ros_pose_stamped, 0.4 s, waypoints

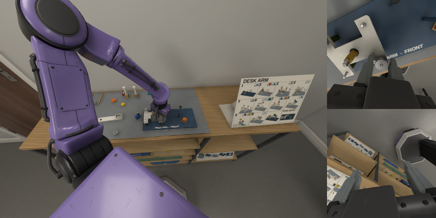R 391 -335 301, 0 0 -100, -99 10 0, 94. L 397 250 82, 0 0 -100, 9 -100 0, 33. Base. Head 34 52. Camera 113 42 615, 52 34 -78, 56 -83 0
right_pose: {position: {x: 0.3906, y: -0.3354, z: 0.3015}, orientation: {x: 0.669, y: -0.743, z: 0.001, w: 0.001}}
right_gripper: {position: 0.0940}
left_pose: {position: {x: 0.3966, y: 0.2502, z: 0.0823}, orientation: {x: -0.999, y: -0.043, z: 0.000, w: 0.001}}
left_gripper: {position: 0.0331}
base: {forward: 0.0000, left: 0.0000, turn_left: 0.000}
head: {pan: 0.589, tilt: 0.901}

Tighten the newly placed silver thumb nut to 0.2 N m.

right_pose: {position: {x: 0.3907, y: -0.3354, z: 0.3013}, orientation: {x: 0.669, y: -0.743, z: 0.000, w: 0.000}}
left_pose: {position: {x: 0.3969, y: 0.2507, z: 0.0818}, orientation: {x: -0.846, y: -0.533, z: 0.000, w: 0.002}}
